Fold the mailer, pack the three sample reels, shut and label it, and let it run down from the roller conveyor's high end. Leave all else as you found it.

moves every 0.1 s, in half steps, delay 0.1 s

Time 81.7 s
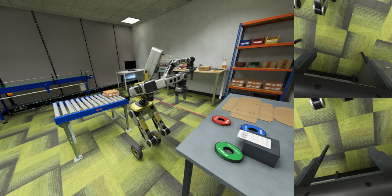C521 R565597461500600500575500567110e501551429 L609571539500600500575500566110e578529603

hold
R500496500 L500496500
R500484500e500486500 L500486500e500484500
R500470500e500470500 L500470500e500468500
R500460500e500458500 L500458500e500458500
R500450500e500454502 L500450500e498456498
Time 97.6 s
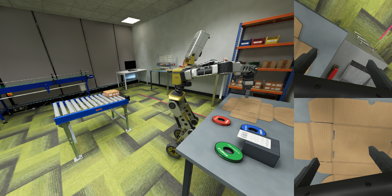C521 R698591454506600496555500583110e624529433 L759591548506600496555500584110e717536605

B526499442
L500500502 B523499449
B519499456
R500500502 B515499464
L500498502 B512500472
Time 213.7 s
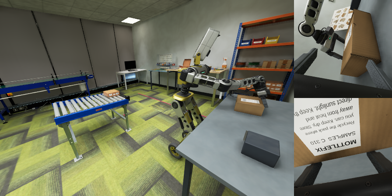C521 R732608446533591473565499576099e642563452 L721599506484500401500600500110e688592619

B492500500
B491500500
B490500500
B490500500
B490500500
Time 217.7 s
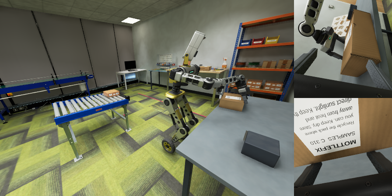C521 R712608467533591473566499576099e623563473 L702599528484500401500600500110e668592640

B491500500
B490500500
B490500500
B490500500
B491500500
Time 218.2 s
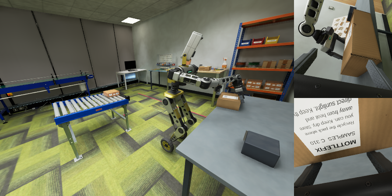C521 R708608471533591473565499576099e619563477 L698598531484500401500600500110e665592644

B491500500
B492500500
B494500500
B496500500
B497500500
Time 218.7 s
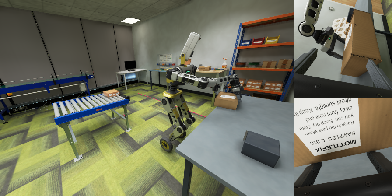C521 R706608474533591473566499576099e616563480 L695598534484500401500600500110e662592647

hold
B498500500
B496500500
B494500500
B493500500
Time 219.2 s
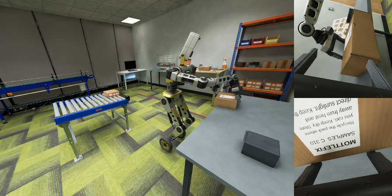C521 R704608475532591473565499576099e615563481 L694599536484500401500600500110e661592648

B494500500
hold
hold
hold
hold
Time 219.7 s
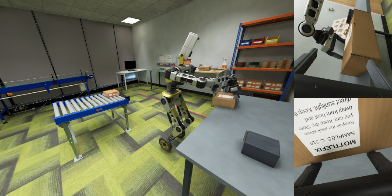C521 R703608477532591473565499576099e614563482 L693599537484500401500600500110e660592650

hold
R503456490 L496532497
R503414480 L493562495500498500500
R485404478496504499500 L491564481
R459416474494508499500 L491554462
R433438462492512497500 L490534444
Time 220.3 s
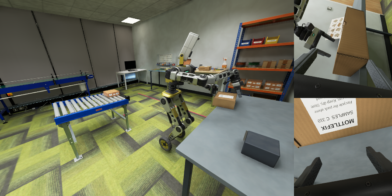C521 R701591473532590471567500574099e612556477 L692610534485500401500600500110e657600644

R414458454490516497500e437500429 L489518436
R406470449490518497500e431502432 L490506440
R406470451491518495500e430504440 L493500449
R404472450489520494500e431504448 L494500459
R410474453490518497500e435498457 L496500469
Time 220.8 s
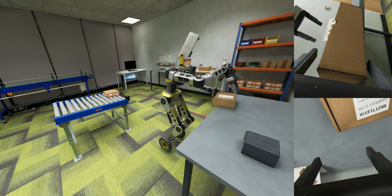C521 R678580460531585458577503564099e594556460 L689613518485500401500600500110e662605634

R446484470494512499500e461500476 L498500486
R481496489e485500492 L499500496
hold
hold
hold
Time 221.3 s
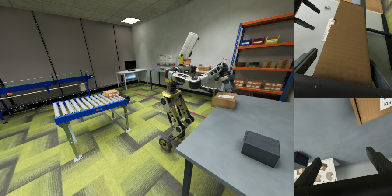C521 R668577455529583453582504558099e589556456 L689613515485500401500600500110e663605632

R500500500
R479492489498504500500 L500500500500500500460
R440480467492510497500e447488472 L500500500500500500460
R412474453489516494500e419464460 L500500500500500500460
R404476448489518494500e406458463 L500500500500500500490
R406480449491518495500 L500498500500500500490
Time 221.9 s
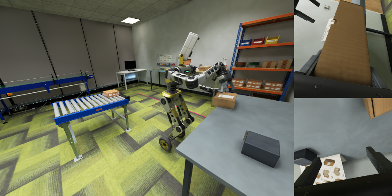C521 R654573448527579445586506550099e574550450 L689614515485500401500600500080e663605633

R404484446491518495500 L500498500500500502490
R425488457492516497500
R464494481496508499500
R494498497
hold
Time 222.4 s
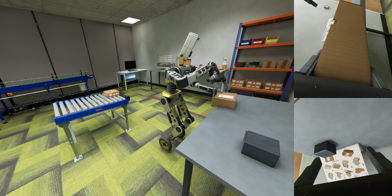C521 R637570438523575437592505539099e560550447 L689613515485501401500600501080e663605633

hold
hold
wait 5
R459494476494508497500 L500482500
R418486454491516495500 L500466500
R401482446489518494500e407492501 L498446500e524476513
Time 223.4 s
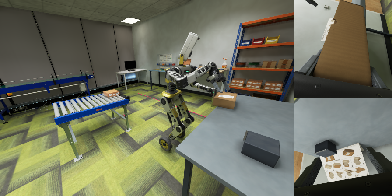C521 R631569434521572434593505535099e552550447 L689612515486502401499600502080e665603634

R402484448489518494500e408490509 L498434500e526474514
R404484446489520494500e409494516 L500428498494500499500e531470512
R402484446488520496500 L500430498e531470510
R404482448488518496500 L498454500e515484506
R404482448489518494500
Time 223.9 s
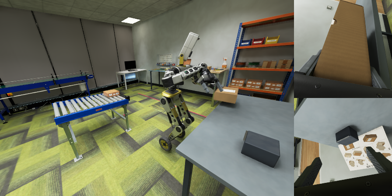C521 R604564419512564424598503518099e527548451 L689595515486501401500600501080e674594638

R402482448489518494500
R410484451490518497500
R444490470494512497500 L500496500494500501500
hold
hold
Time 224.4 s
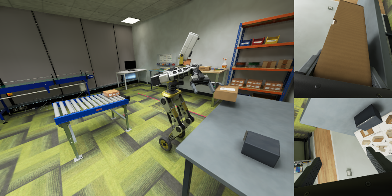C521 R584560408504558418600500504099e512547458 L689595515485500401500600500080e673595638

hold
hold
hold
B500500498
B500500494
B500500487
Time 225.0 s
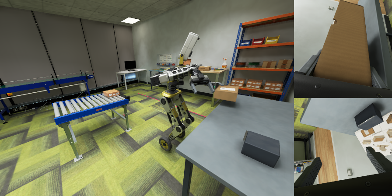C521 R584561408503558418600500504099e512547459 L689595515485500401500600500080e674595637

B500500480
R496500499 L498496498 B500500473
B500500466
B500500459
B500500454
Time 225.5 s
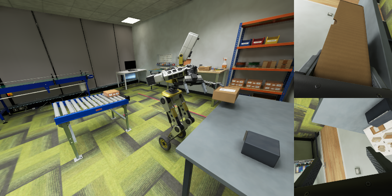C521 R567561409495558418600500494099e500547468 L683595505475500403500600500080e681595627

B500500448
R498500502 B500500443
L498496500 B500500438
B500500433
B500500429
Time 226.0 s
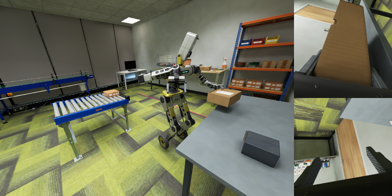C521 R534561417478558421596500473099e479547490 L667595485455500411500600500080e692595604

L498496500 B500500426
B500500423
L500496500496500501500 B500500420
L500496500 B500500418
B500500417
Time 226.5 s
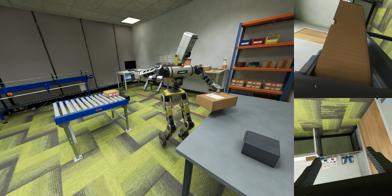C521 R492561438456558431584500446099e461547525 L639595465431500428500600500080e698595570

L498496500498500502500 B500500417
B500500417
B500500417
B500500418
R500498502 L502498502498500502500 B500500420
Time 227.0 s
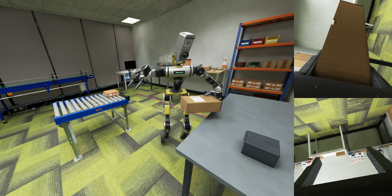C521 R456561474437558449563500422099e454547566 L604595453412500453500600500080e693595535

B500500422
L500496500 B500500425
R500500500 B500500428
L500496500 B500500432
B500500436
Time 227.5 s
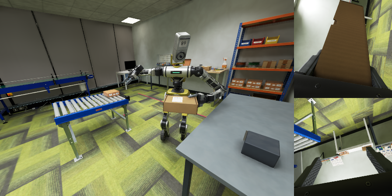C521 R435560515425558469538500408099e459547603 L570595453402501480501600500080e680594506

B500500441
B500500447
L502496500 B500500453
R500500498 B500500458
B500500464
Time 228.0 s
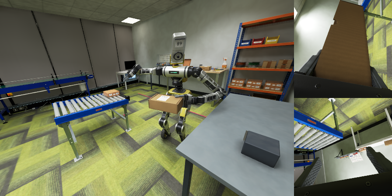C521 R427560547420558485518500402099e468547627 L547595458400501501501600499080e666594489

B500500471
B500500478
B500500484
R500500498 L502496500501498504500 B500500491
hold
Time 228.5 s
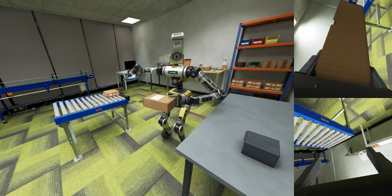C521 R426560562419558492509500400099e473547636 L538595462400501510501600499080e660594483

L500496500501500504500
hold
hold
hold
L500498500 B501500500
B505500500
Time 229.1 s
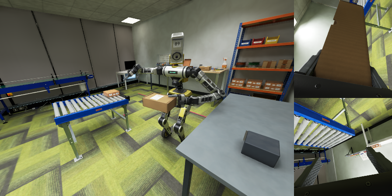C521 R426560561419558493509500400099e472547635 L538595462400500509500600500080e659595483

B512500500
B519500500
B525500500
B531500499
B536500499
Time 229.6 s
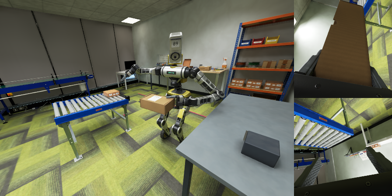C521 R418560554419558493509500400099e465547627 L530595454400500509500600500080e652595475

B542500500
B547500500
B552500499
B556500499
B560500500
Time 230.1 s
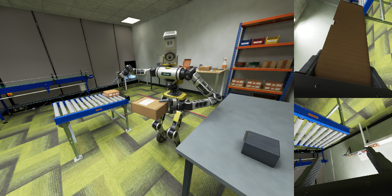C521 R399560535419558493509500400099e446547609 L511595435400500510500600500080e633595456

B564500500
B567500499
B569500499
B570500499
B571500499
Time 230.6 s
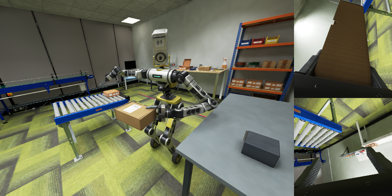C521 R373560509419558493508500400099e420547583 L484595409400500510500600500080e606595430

B572500499
B572500500
B572500500
B571500499
B569500499
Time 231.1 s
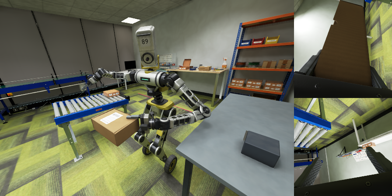C521 R345561482419558493508500400099e392547555 L456595381401500510500600500080e578595402

B566500499
B563500499
B560500500
B556500500
B552500499
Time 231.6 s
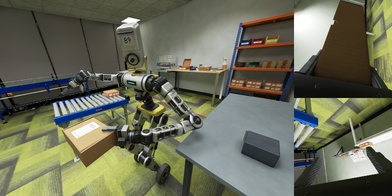C521 R321561458419558493508500400099e368547531 L431595357401500510500600500080e554595378

B547500499
B542500500
B536500500
B530500500
B524500500
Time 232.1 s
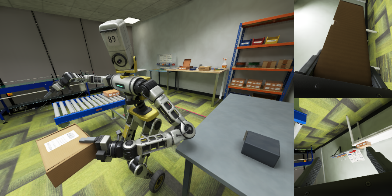C521 R305561443419558494508500400099e353547516 L416595342401500511500600500080e538595362

B518500500
B512500499
hold
B503500498
B505500493
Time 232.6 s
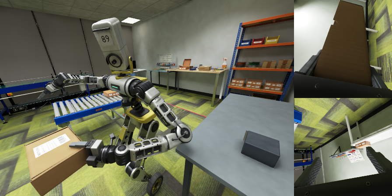C521 R301560439419558494508500400099e349547512 L411595338401500511500600500080e533595358

B509500485
B514499478
R500500502 B519499471
B523499465
B526499459
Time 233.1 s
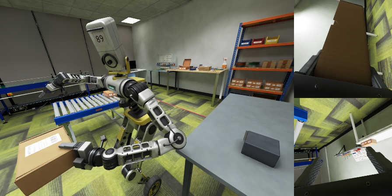C521 R295560449418558501498500400099e349547517 L396595338402500520500600500080e519595346

L498496502 B530499454
R500500502 B533499448
B537498442
B540498438
R500502502 B542497434
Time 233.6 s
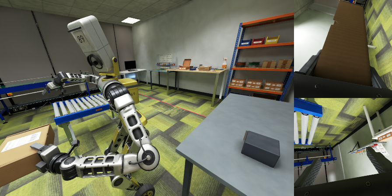C521 R285560471420558518478500402099e352547527 L360595342408500540500600500080e483595324

B544497430
B547497426
L500496502 B549497423
R500500500 B551496420
B552496418
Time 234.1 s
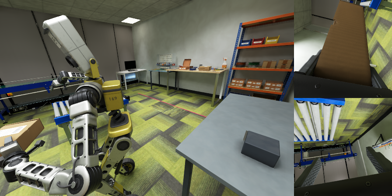C521 R279561504429558540451500413099e359547539 L315595359423500564500600500080e427595307

B552496417
L500496500501500504500 B553496417
B553496416
R500500502 L500498502502500502500 B553496416
B552496417
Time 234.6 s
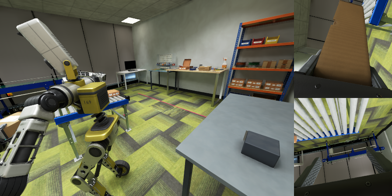C521 R284561541445558560426500432099e371547549 L271595392447500585500600500080e362595308

B552496419
B551496421
L502496500502500502500 B549496423
B546497426
L502494500 B544497430
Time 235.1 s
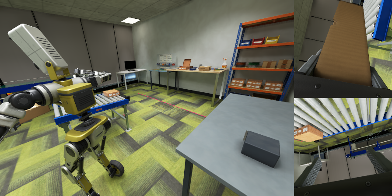C521 R298561574465558574410500457099e384547555 L243595435475501597499600499080e304594327

B542498434
L500496500 B540498438
B537498443
R500500500 B533498448
B529499453
